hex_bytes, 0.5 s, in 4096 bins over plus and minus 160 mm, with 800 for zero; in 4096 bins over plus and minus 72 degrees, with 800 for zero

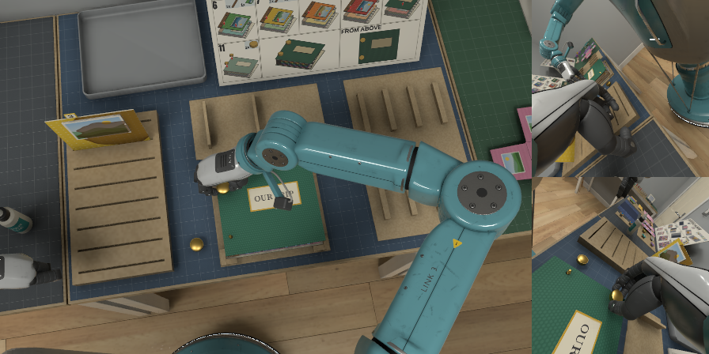R -76 921 268, 1 100 0, -100 1 0, 15, tips 15 33 123, 24 64 125, 6 61 124. L -386 886 93, 0 100 0, -99 0 -15, 23, tips 16 -20 106, 17 -73 107, 6 -44 74. Base. Camera 979, 0 95 30, 100 0 0

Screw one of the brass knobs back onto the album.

81480580B7FD80DC27FE7800800800800800800800800800800800800800800800C21800800800800800800800800800800800800
